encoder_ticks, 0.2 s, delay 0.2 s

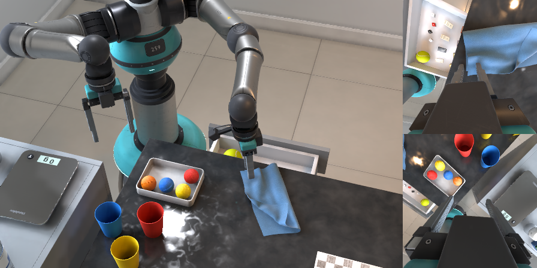R joints 137 51 -116 92 -69 94 -136, 432 -258 952, 18 -2 -98, -14 -99 0, 80. L joints 96 5 -101 42 96 -86 108, 563 62 764, 8 7 -99, 95 -31 5, 29. Torso joints 28. Camera 1386 -457 1923, -63 29 -72, 45 89 -3
3604,2627,731,3089,1263,3116,500,80,3143,2110,896,2526,3140,1065,3279,29,28

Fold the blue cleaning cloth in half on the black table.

3603,2627,731,3088,1264,3117,499,80,3140,2112,895,2532,3138,1070,3283,21,27
